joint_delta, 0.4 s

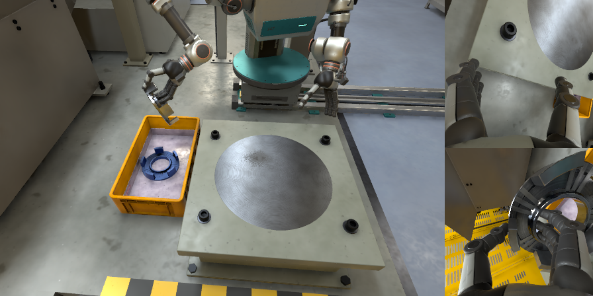R joints -18 118 -26 138 29 -93 -30, 401 -653 429, 22 -88 -42, -11 41 -91, 39, tips 0 -23 143, 23 41 148, 0 33 148, -23 41 148. L joints 25 -1 -46 121 12 -102 145, 533 -28 325, 46 -37 -81, -9 -92 37, 126, tips 0 76 145, 23 -74 147, 0 -74 147, -23 -74 147. Torso joints 94. Base. Camera 1191 -573 931, -66 16 -74, 24 97 -1

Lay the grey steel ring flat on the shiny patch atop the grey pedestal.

R434513678473672416499485t500522491i500478496m500477494r500478496 L499501501502501501500500 B500500500
